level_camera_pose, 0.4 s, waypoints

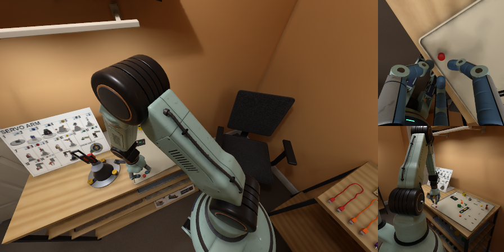R -259 685 275, 0 100 0, 53 0 85, 28, tips 0 -22 147, 19 11 147, -19 11 147. Base. Head -48 48. Camera 1553, 0 74 67, 100 0 0
R435671319500600500553500585028t500500500i500500500m500500500 B500500500 E500500

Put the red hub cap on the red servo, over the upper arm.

R435684319500600500553500585028
